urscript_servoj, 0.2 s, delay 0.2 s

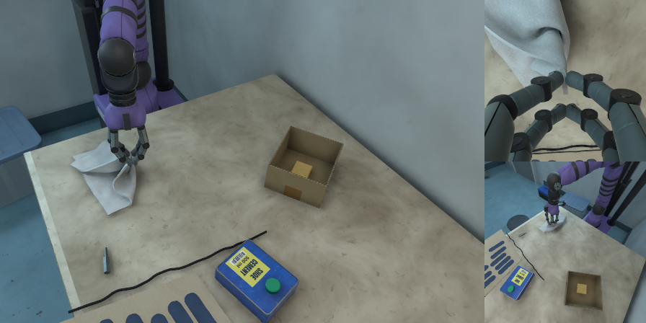R joints -6 7 -32 103 4 62 -102, 468 -175 115, 15 -7 -99, 27 96 -3, 0, tips 19 -8 148, 18 8 148, -18 6 147, -18 -5 148. Torso joints 260. Camera 1158 -376 801, -55 44 -71, 56 83 8
servoj([-0.1097, 0.1265, -0.5644, 1.7901, 0.0759, 1.0780, -1.7720])
rq_move(255)
set_thumb([0.019, -0.008, 0.148])
set_index([0.018, 0.008, 0.148])
set_middle([-0.018, 0.006, 0.147])
set_ring([-0.018, -0.005, 0.148])
set_torso([0.260])

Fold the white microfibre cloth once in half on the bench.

servoj([-0.1622, 0.0908, -0.5357, 1.7689, -0.0168, 1.1400, -1.7222])
set_thumb([0.019, 0.004, 0.142])
set_index([0.018, -0.009, 0.140])
set_middle([-0.018, -0.010, 0.140])
set_ring([-0.018, 0.010, 0.140])
